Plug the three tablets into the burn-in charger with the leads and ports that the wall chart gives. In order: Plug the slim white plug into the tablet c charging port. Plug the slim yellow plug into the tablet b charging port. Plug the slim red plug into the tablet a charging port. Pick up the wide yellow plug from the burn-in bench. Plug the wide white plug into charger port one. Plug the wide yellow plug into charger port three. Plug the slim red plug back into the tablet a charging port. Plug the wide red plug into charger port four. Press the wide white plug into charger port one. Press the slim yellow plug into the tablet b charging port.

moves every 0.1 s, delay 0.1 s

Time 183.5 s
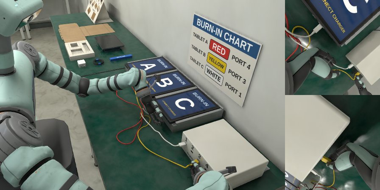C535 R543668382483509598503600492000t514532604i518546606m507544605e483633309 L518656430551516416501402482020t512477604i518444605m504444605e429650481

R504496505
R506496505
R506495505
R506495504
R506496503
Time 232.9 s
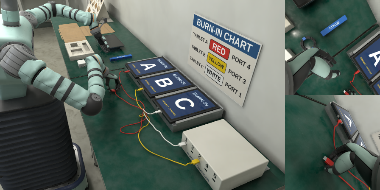C535 R461675514503599483582507557023t513522604i518557605m503558605e448640434 L448645580559543431510412454020t512477605i518444606m503444606e358598628

R499500499t501515496i499490498m500495498
Rm500495499
R499499499t500493502i500502501m500501501
Rt500491502i500503501
Rt500491502i501503501m500502501
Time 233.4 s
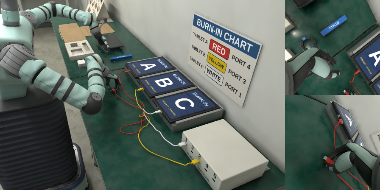C535 R461675514503598483582507557013t513528603i517553605m503554605e448640434 L448645580559543431510412454020t512477605i518444606m503444606e358598628

Rt500497501m500500501
Rt500506500i500497501m500495500
Rt500508500
Rt500508499i500495500m500494499
Rt500503500i500495500m500494500
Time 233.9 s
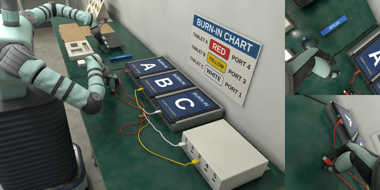C535 R461675514503598483582507557014t513525605i517552606m503552606e448640435 L448645580559543431510412454020t512477605i518444606m503444606e358598628

Rt500506498i500495498m500498499
Rt501513496i500491497m500497498
Rt502519493i500488495m500496497
hold
Rm501494498
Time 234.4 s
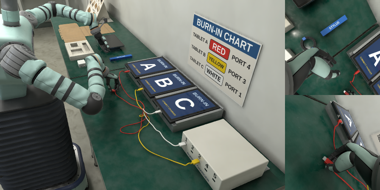C535 R461675514503598483582507557011t513527605i518551606m503551605e448640435 L448645580559543431510412454020t512477605i518444606m503444606e358598628

R499499499
R499498499
R499496500
R498494501
R497494501501499501500
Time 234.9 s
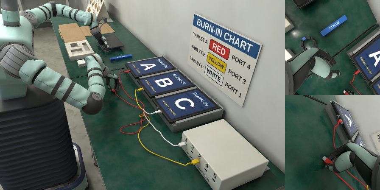C535 R461675514503598483582507557011t513527605i519550606m504551606e448639435 L448645580559543431510412454020t512477605i518444606m503444606e358598628

R498494501503499502500t501512496i498491497m500495497
R498493501504499503500
R497494502505498503500m500495498
R496495503505498503500t502513496
R495495503505498503500
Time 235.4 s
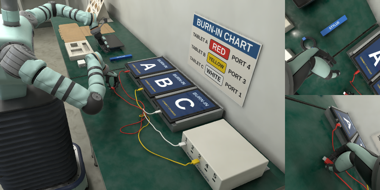C535 R460672515500599488580507559011t513527605i517551606m504551605e448639434 L448645580559543431510412454020t512477605i518444606m503444606e358598628

R495494505505499504500
R494495507505499504500
R492496507505498503500
R492496507505498503500
R492496508505498504500
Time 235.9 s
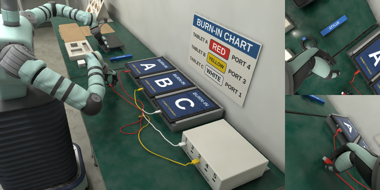C535 R456671519493600497578507562011t513527605i517551606m504551605e448640433 L448645580559543431510412454020t512477605i518444606m503444606e358598628

R491497509505498504500
R491498509504499502500
R491499510
R490499510
R490498509
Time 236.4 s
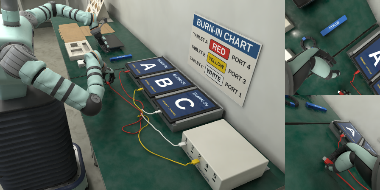C535 R452670525489599504576506565011t513527605i517551606m504551605e447642436 L448645580559543431510412454020t512477605i518444606m503444606e358598628

R491498508
R492498508
R493498508
R493499507
R495499504
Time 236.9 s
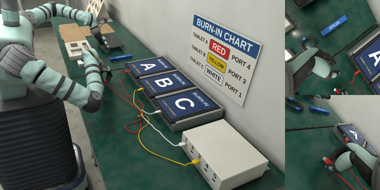C535 R448670530489599504576506565011t513527605i517551606m504551605e446643442 L448645580559543431510412454020t512477605i518444606m503444606e358598628

hold
hold
hold
hold
R498498501
R497498504
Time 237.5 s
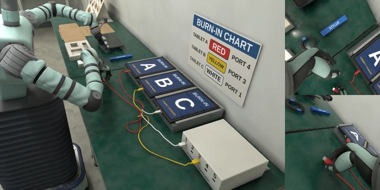C535 R447670531489599504576506565011t513527605i517551606m504551605e446643443 L448645580559543431510412454020t512477605i518444606m503444606e358598628

R496499506
R496499507500501500500
R495499507
R494498507500501500500
R494498508500501500500t500513496i500491497
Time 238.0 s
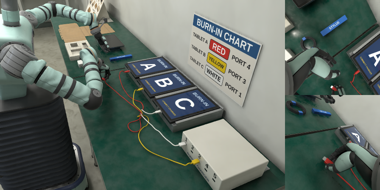C535 R445670535489599504577506564011t513527605i517551606m504551605e445643447 L448645580559543431510412454020t512477605i518444606m503444606e358598628

R494499509500502500500
R493499510
R492498511501501500500
R492498511501501500500
R492498510500501500500
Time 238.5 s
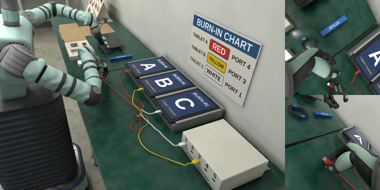C535 R441670541488599504579506562011t512527605i517550606m504551605e444644454 L448645580559543431510412454020t512477605i518444606m503444606e358598628

R493498510500501500500
R493499510500501500500
R494499509500502500500
R494498509t503513496i500492497
R494497508
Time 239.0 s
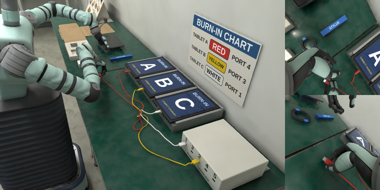C535 R438670547488599504580507559011t512527605i517550606m504551605e442644461 L448645580559543431510412454020t512477605i518444606m503444606e358598628

R495497507501501500500
R496498506
R497499505e501496506
R498499502
hold
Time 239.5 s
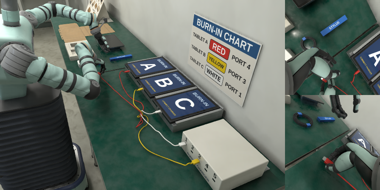C535 R436670551488599505581507559011t513527605i518551605m504551605e441644466 L448645580559543431510412454020t512477605i518444606m503444606e358598628

hold
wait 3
R500498498
hold
hold
R499498499
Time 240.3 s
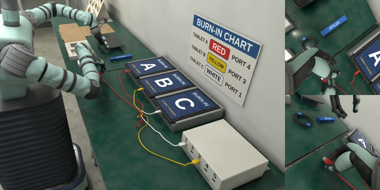C535 R436670551488599505581507559011t513527605i518551605m504551605e441643465 L448645580559543431510412454020t512477605i518444606m503444606e358598628

hold
R500495497
R503490493
R505486489500502500500
R507484486500505500500
R509482483500507499500
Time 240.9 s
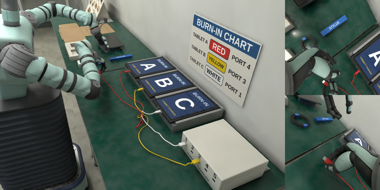C535 R438666548488599505582507557011t513527605i518551605m504551605e442643464 L448645580559543431510412454020t512477605i518444606m503444606e358598628

R509481480500510500500t502515495i499491497m499495497
R510480478499512500500t502516495i499490497m500494497
R511479475499513500500t502518494i499489496
R513478473500514500500
R514479470500514499500i500488496e520477483
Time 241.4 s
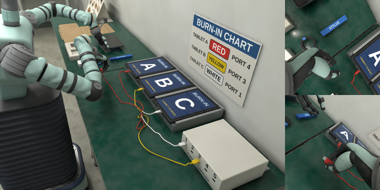C535 R444655536490599508592506539011t514527605i517551606m504550605e445641459 L448645580559542431510412454020t512477605i518444606m503444606e358598628

R515480468499514499500e530459477
R517480466499514500500e531449472
R517481465499514501500e526447470
R516484466499514501500e519449470
R516486467499514500500e512453471
